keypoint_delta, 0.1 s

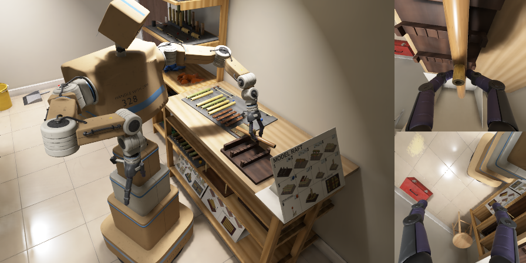R -235 806 706, -5 100 -1, 26 3 97, 126, tips 0 -74 146, 0 74 147. L 331 890 1133, 23 88 -43, 77 11 63, 18, tips 0 18 146, 0 -17 146. Base. Camera 1010, 0 60 80, 100 -1 0

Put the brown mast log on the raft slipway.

R501500499499500501499500501t500500500i500500500 L500500500489499490512502509t500486494i500521491 B494500461
